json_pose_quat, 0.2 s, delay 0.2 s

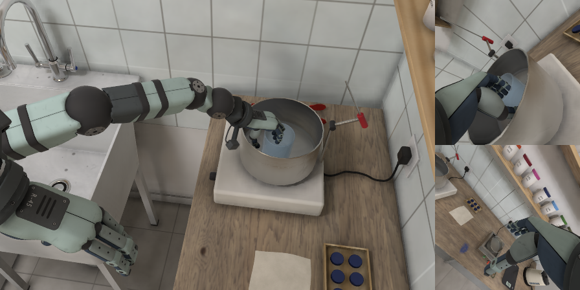R 469 63 529, 0 0 -100, 100 0 0, 81, tips 13 -10 103, 18 89 104, 3 90 105, -11 90 102. L 672 548 162, 15 6 -99, -92 -37 -16, 38, tips 12 -14 104, 17 -65 105, 3 -64 105, -11 -65 102. Camera 650 -110 958, -10 62 -78, 99 15 -1
{"right": {"position": [0.469, 0.063, 0.529], "rotation": [0.000, -0.707, -0.707, 0.002], "gripper": 0.081, "thumb": [0.013, -0.010, 0.103], "index": [0.018, 0.089, 0.104], "middle": [0.003, 0.090, 0.105], "ring": [-0.011, 0.090, 0.102]}, "left": {"position": [0.672, 0.548, 0.162], "rotation": [0.066, -0.826, 0.558, -0.046], "gripper": 0.038, "thumb": [0.012, -0.014, 0.104], "index": [0.017, -0.065, 0.105], "middle": [0.003, -0.064, 0.105], "ring": [-0.011, -0.065, 0.102]}}

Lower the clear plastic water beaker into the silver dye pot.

{"right": {"position": [0.469, 0.062, 0.529], "rotation": [0.000, -0.707, -0.707, 0.001]}, "left": {"position": [0.674, 0.547, 0.185], "thumb": [0.012, -0.014, 0.105]}}
